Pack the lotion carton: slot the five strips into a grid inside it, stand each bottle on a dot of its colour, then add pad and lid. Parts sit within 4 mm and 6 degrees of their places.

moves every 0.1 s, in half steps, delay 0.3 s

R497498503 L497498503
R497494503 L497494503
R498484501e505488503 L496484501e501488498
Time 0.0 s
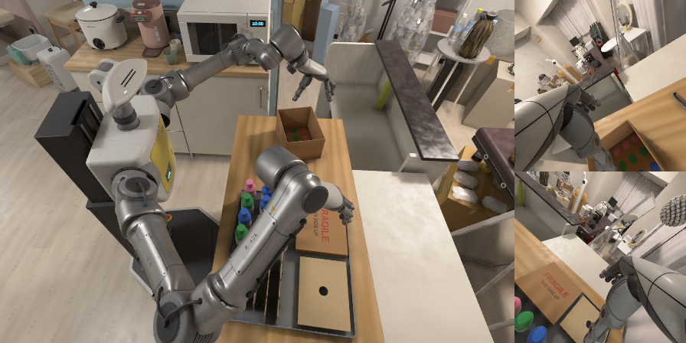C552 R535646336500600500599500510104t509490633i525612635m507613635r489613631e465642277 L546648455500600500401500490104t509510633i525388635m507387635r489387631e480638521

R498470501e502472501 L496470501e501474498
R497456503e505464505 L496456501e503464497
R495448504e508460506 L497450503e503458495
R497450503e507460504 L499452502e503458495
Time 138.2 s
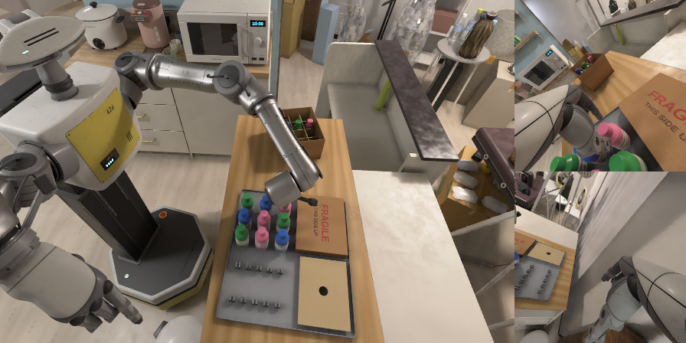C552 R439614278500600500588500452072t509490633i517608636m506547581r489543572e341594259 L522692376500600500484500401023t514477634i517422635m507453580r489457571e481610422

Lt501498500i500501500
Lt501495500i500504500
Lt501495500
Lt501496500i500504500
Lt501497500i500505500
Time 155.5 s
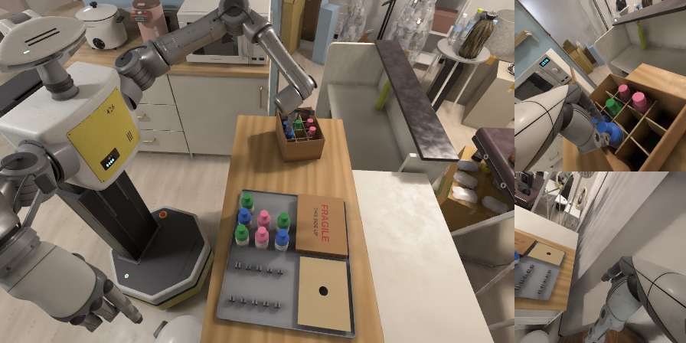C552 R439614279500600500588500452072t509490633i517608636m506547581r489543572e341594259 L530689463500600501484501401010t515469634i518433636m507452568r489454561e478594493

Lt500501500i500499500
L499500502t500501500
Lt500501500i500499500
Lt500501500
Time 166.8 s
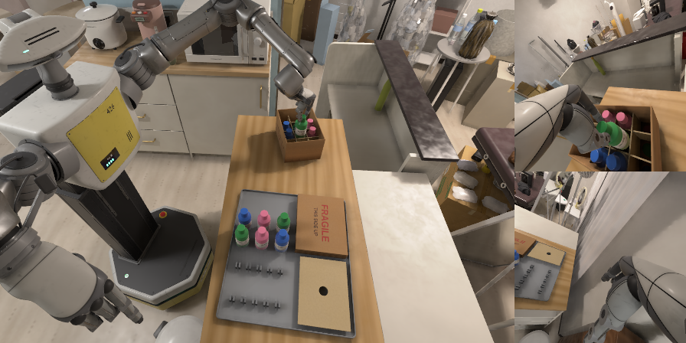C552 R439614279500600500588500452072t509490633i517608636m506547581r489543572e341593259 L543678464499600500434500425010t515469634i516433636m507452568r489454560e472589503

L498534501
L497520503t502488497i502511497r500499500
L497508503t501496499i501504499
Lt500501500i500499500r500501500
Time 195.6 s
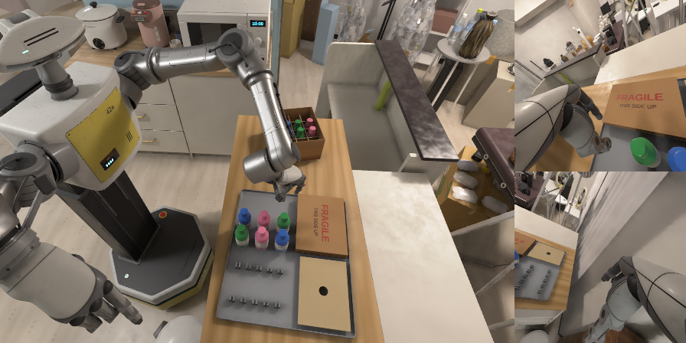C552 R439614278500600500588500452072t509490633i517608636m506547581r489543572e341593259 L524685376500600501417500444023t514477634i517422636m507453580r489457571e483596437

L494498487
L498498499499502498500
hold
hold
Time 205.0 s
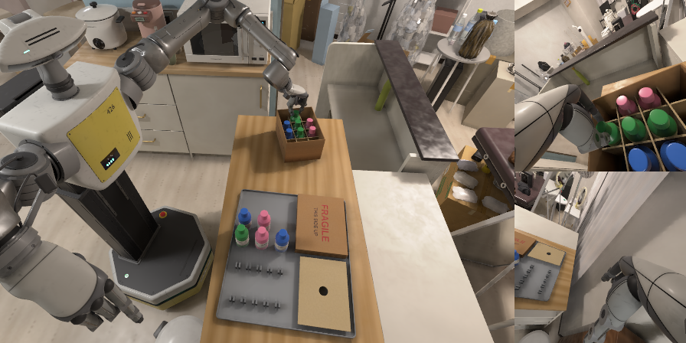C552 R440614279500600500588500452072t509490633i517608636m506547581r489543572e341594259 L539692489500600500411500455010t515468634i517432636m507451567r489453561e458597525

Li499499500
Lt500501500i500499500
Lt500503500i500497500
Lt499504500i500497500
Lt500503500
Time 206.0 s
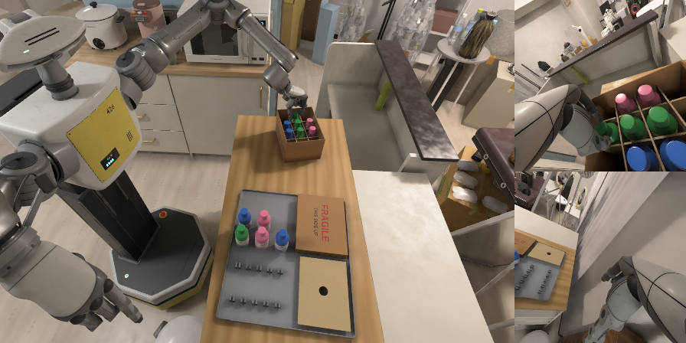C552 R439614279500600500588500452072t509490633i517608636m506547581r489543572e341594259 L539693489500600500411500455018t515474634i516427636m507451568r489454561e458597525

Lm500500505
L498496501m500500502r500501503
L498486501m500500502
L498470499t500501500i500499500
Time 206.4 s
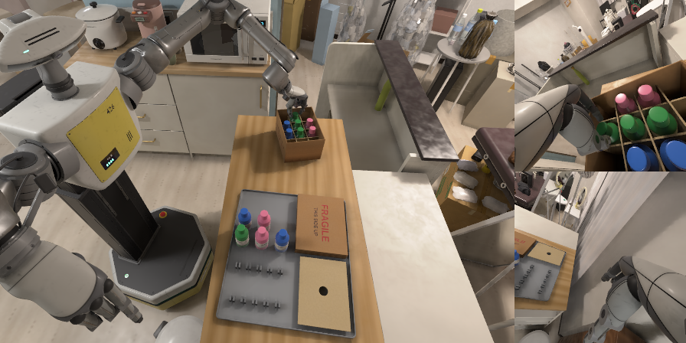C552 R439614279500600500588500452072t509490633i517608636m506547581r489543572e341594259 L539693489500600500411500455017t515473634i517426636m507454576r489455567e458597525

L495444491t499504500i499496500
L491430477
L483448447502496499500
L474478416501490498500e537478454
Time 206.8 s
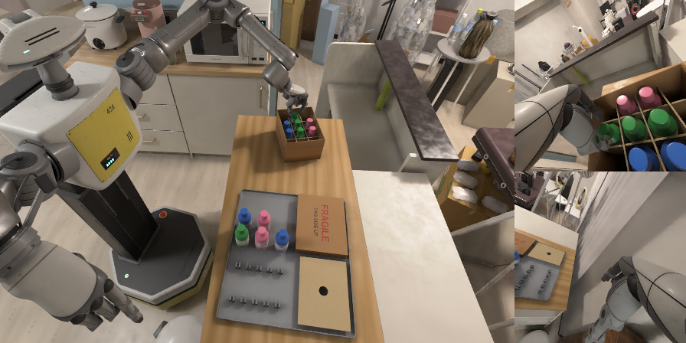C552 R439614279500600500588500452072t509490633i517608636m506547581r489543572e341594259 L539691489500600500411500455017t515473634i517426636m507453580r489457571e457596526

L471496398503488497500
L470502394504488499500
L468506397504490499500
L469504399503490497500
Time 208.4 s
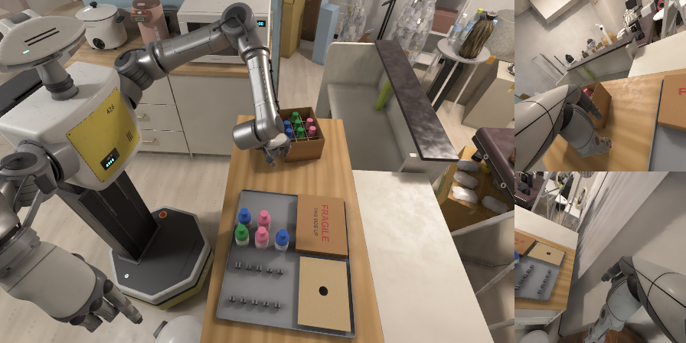C552 R439614278500600500588500452072t509490633i517608636m506547581r489543572e341594259 L517683413507599508427510433023t514477634i516422636m507453580r489457571e484591462

L469504401503490497500
L470504402501490496500
L472504410501490496500
L475504420501492498500e466520410
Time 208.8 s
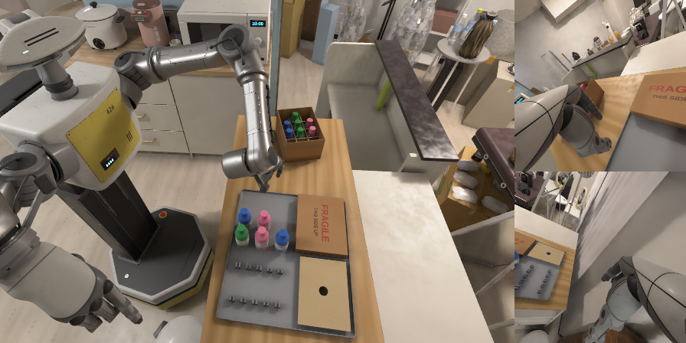C552 R439614278500600500588500452072t509490633i517608636m506547581r489543572e341594259 L510685388508599511434514426023t514477634i516422636m507453580r489457571e483596438

L481502441499494498500e466508426
L488500464e477504455
L494498487
L498498501
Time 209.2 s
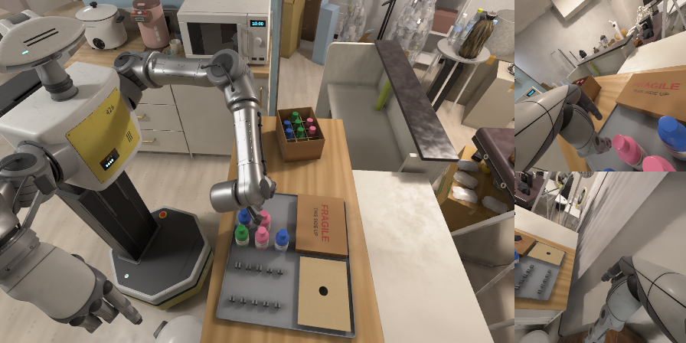C552 R439614278500600500588500452072t509490633i517608636m506547581r489543572e341594259 L504686368509599514440517422023t514477634i516422636m507453580r489457571e477602417

hold
hold
hold
hold
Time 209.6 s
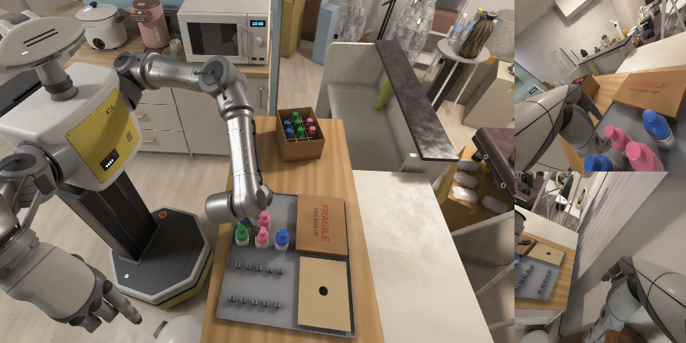C552 R439614278500600500588500452072t509490633i517608636m506547581r489543572e342594259 L502686362510599513441517421023t514477634i516422636m507453580r489457571e474602412

L499498504
L500498506
hold
hold
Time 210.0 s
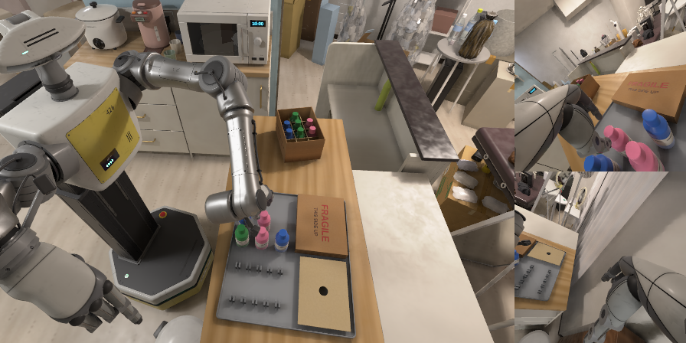C552 R439614278500600500588500452072t509490633i517608636m506547581r489543572e341594259 L502686362510599513441516421023t514477634i516422636m507453580r489457571e474602412

hold
L499504504500498500500
L501512504
L501524504
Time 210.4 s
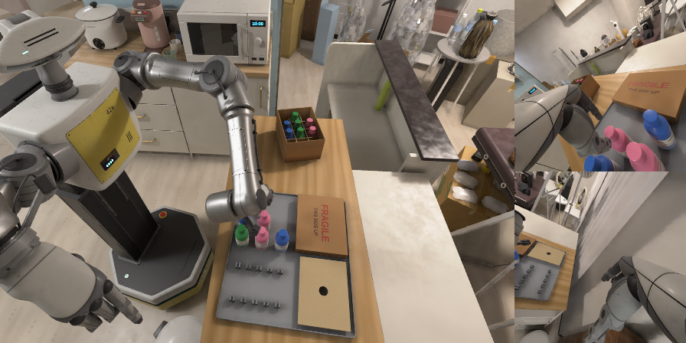C552 R439614278500600500588500452072t509490633i517608636m506547581r489543572e341594259 L503686363510599513441516421023t514477634i516422636m507453580r489457571e474602412

L501530504
L499526502
L499518502
hold
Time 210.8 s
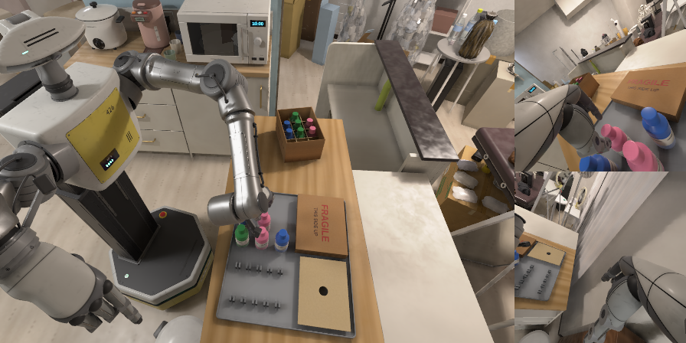C552 R439614278500600500588500452072t509490633i517608636m506547581r489543572e341594259 L503690363510599514441517421023t514477634i516422636m507453580r489457571e475604411

hold
Lt500497500i500504500
Lt501494500i500507500
hold
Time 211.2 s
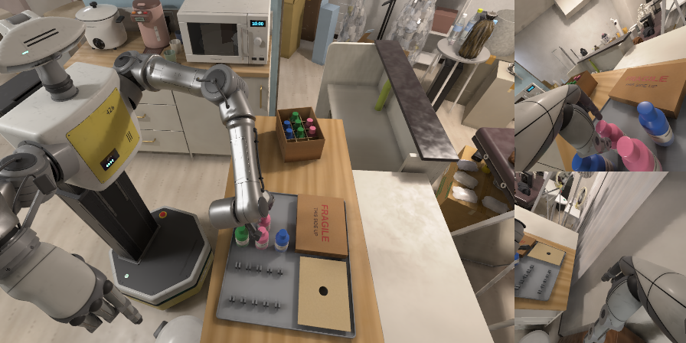C552 R439614278500600500588500452072t509490633i517608636m506547581r489543572e341594259 L503694363510599514441517421023t514477634i516422636m507453580r489457571e475607411

Lt501495500i501507500
Lt501496500i501507500
Lt501496500i501507499
Lt500499500i500504499
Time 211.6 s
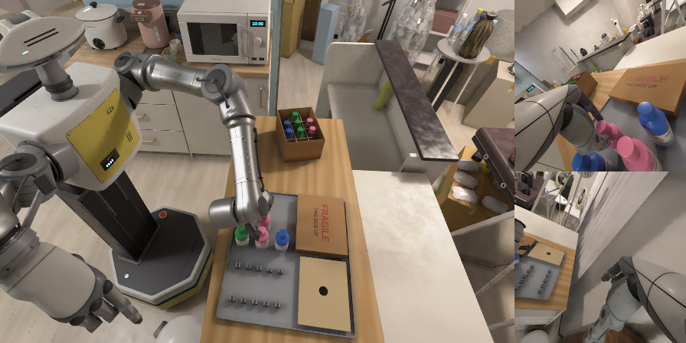C552 R439614278500600500588500452072t509490633i517608636m506547581r489543572e341594259 L503694363510599513441516421014t515471634i516428636m507453580r489457571e475607411

Lt501494498i501508497m500500499r500500499
Lt501488496i502512496m500500496r500500497
Lt501485496i502514496
Lt501485496r500500497
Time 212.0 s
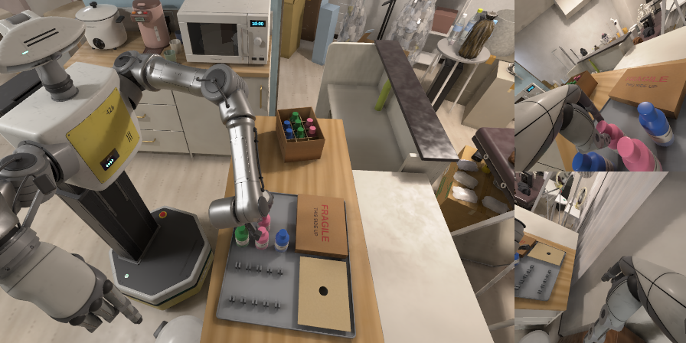C552 R439614278500600500588500452072t509490633i517608636m506547581r489543572e341594259 L503693363510599513441516421012t515471635i517432636m507453580r489457571e475607411

L497496503t501485496m500500497r500500497
L497484503t501486496m500500497r500500497
L499464502t501486496m500500497r500499497
L499436502t501486496m500500497r500499497
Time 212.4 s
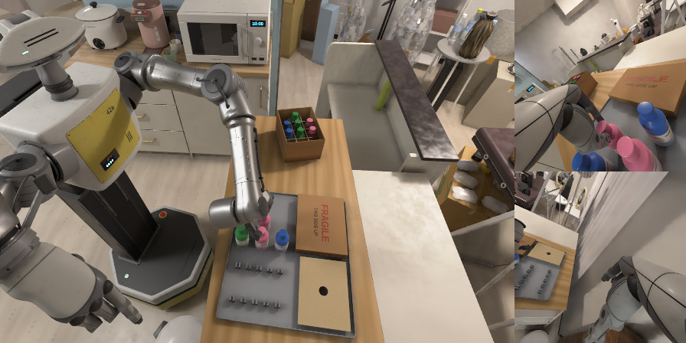C552 R439614278500600500588500452072t509490633i517608636m506547581r489543572e341594259 L503694363510599513441516421010t515469634i517433636m507453576r489457567e475607411

L497410503t501486496m500500497r500499497
L500394506t501486496m500500497r500499497e479424506
L502392516t501486496m500500497e477418513
L513410544t501486496i502514495m500499497r500499498
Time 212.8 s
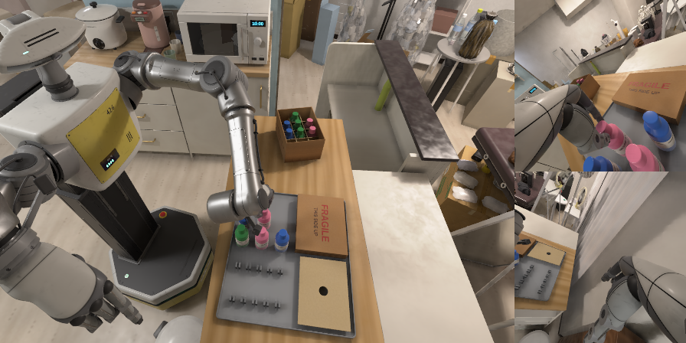C552 R439614278500600500588500452072t509490633i517608636m506547581r489543572e341594259 L503684363510599513441516421010t515469634i517433636m507453572r489456564e475602412

L525434574t501486496r500499499
L534464596t501486496
L537488606t501486496i502513496
L537500608t501485496r500499500
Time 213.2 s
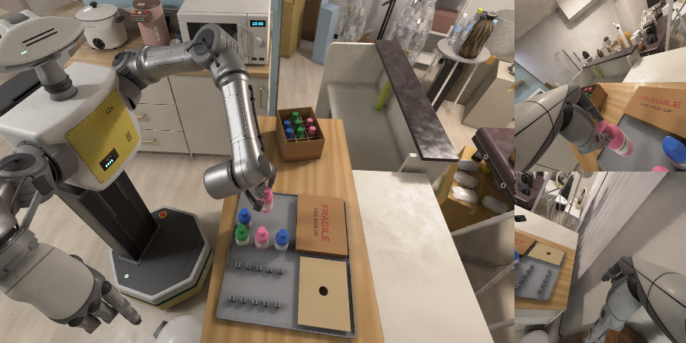C552 R439614278500600500588500452072t509490633i517608636m506547581r489543572e341594259 L505663369510599513441516421010t515469634i517433635m507452569r489454561e472585418

L537500606t501485496
L535498607t501486496
L535496607t501486496
L537498608t501486496e500492581
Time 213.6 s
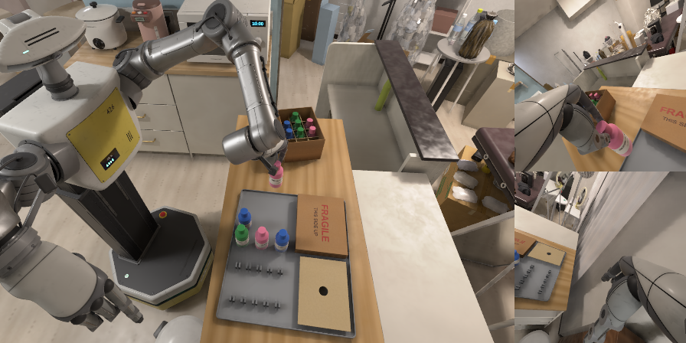C552 R440614279500600500588500452072t509490633i517608636m506547581r489543572e341594259 L513661389510599513441516421011t515470634i517433635m507452568r489454560e476579438

L537498608t501486496e495494578
L537498606t501486496e493498579
L537498606t501486496e495510585
L535498608t501486497e493514585
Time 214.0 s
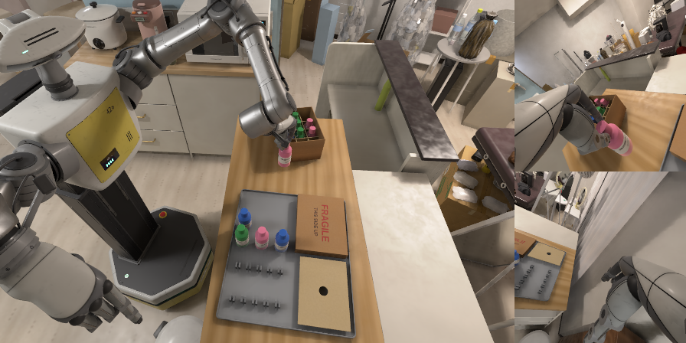C552 R439614278500600500588500452072t509490633i517608636m506547581r489543572e341594259 L523661415510599513441516421011t515470634i517433635m507452568r489453560e477577458

L535498608t501486497
L535498608t501486496
L537498606t501485496
L537498606t501485496
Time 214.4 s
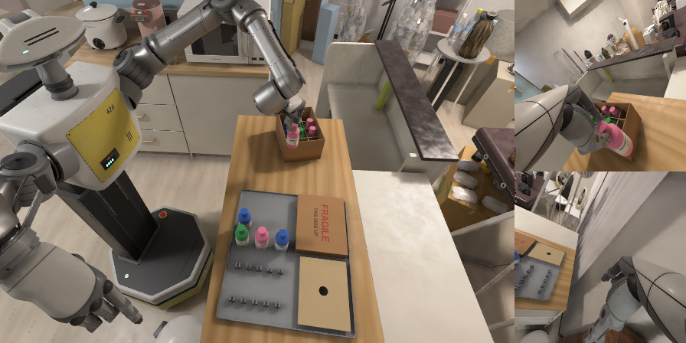C552 R439614278500600500588500452072t509490633i517608636m506547581r489543572e341594259 L530661435509599513441516421011t515470634i517433635m507452568r489453560e476577478

L537500606t501486496
L535500607t501486496
L535498607t501486496e477512550
L533498601t501486496e481512541
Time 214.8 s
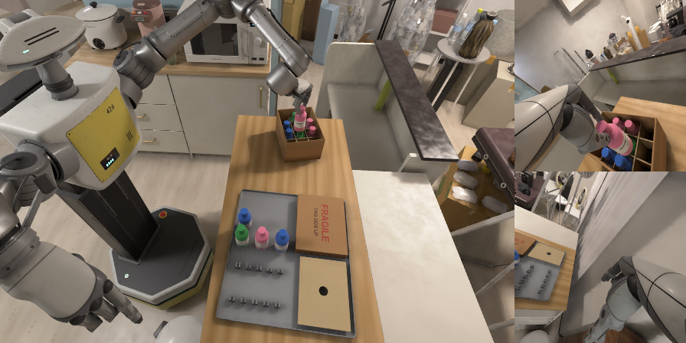C552 R439614278500600500588500452072t509490633i517608636m506547581r489543572e341593259 L540661461509599513441516421011t515469634i517433635m507452568r489453560e471580495

L532496591t501486496e485514534
L523496566t501486496
L512496542t501486496
L504498520t500486496
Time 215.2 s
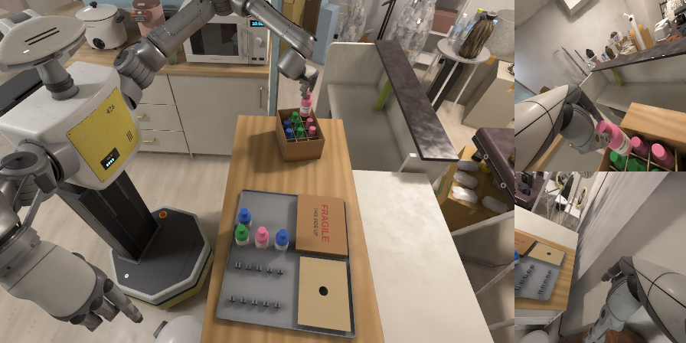C552 R439614279500600500588500452072t509490633i517608636m506547581r489543572e341594259 L548661483509599513441516421011t515469634i517433635m507452568r489453560e466583507

L499498504t500486496
L498496499t500486496
Lt500486496
Lt500486496
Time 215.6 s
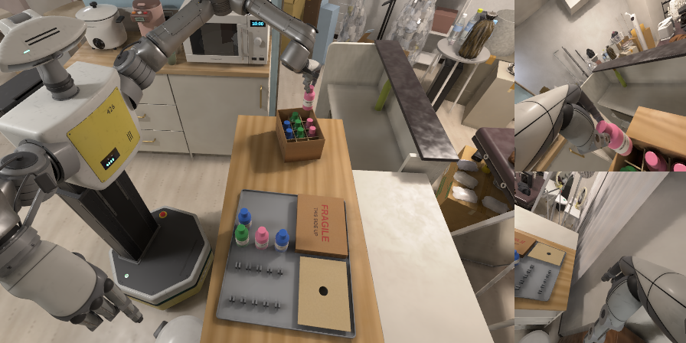C552 R439614279500600500588500452072t509490633i517608636m506547581r489543572e341594259 L551662491509599513441516421011t515469634i517433635m507452568r489453560e464584511

Lt500486496
Lt500486496
L498498499t500486496
Lt500486496
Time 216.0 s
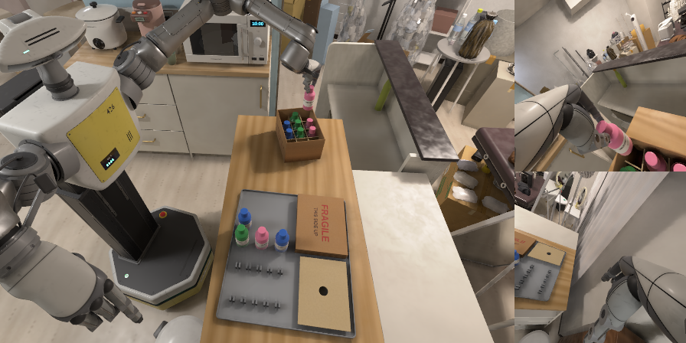C552 R439614279500600500588500452072t509490633i517608636m506547581r489543572e341594259 L551661491510599513441516421011t515469634i517433635m507452568r489453560e464584511

Lt500486496
Lt500486496
Lt500486496
L498502499t500486496
L497514497498500501500t500486496
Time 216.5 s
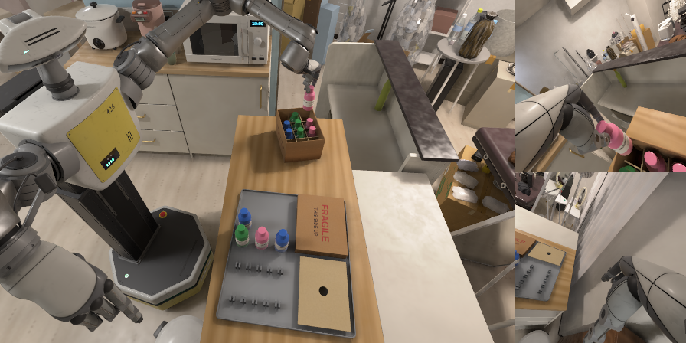C552 R439614279500600500588500452072t509490633i517608636m506547581r489543572e341594259 L551661491510599513441516421011t515469634i517433635m507452568r489453560e464584511

L496532495t500486496
L497550497t500486496
L498556499t500486496
L496554501t500486496
L496556501t500486496
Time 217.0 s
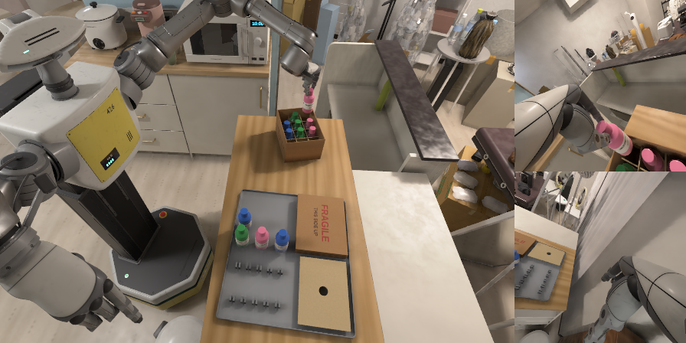C552 R439614279500600500588500452072t509490633i517608636m506547581r489543572e341594259 L551665490509599512441515420011t515469634i517433635m507452568r489453560e465586511

L496566501t500486496
L498568499t500485496e526528480
L498560501t500485496e524526481
L498544501t500486496e517524487
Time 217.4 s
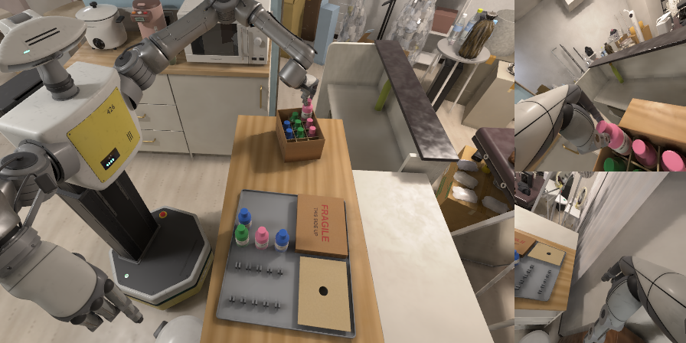C552 R439614279500600500588500452072t509490633i517608636m506547581r489543572e341594259 L551678490509599513441516420011t515469634i517433635m507452568r489453560e469591509

L496528501t500486496e510516491
L496512499t500493498i501507498
L496502499t500499500i500500501
Lt500501500i500499500
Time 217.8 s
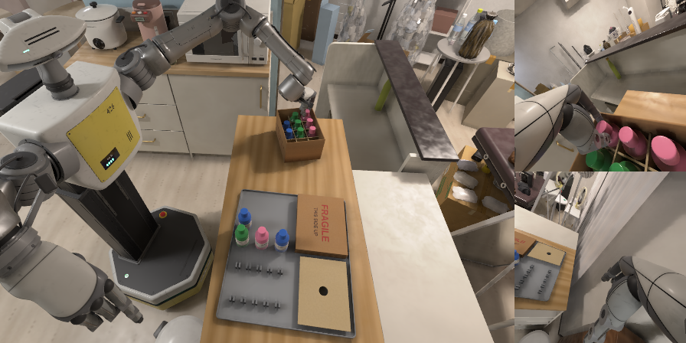C552 R439614279500600500588500452072t509490633i517608636m506547581r489543572e341594259 L551692490509599513441516420011t515469634i517433635m507452568r489453560e473596506

hold
Lt500501500i500500499
L499500502t500501500i500499500
Lt500503500i500497500
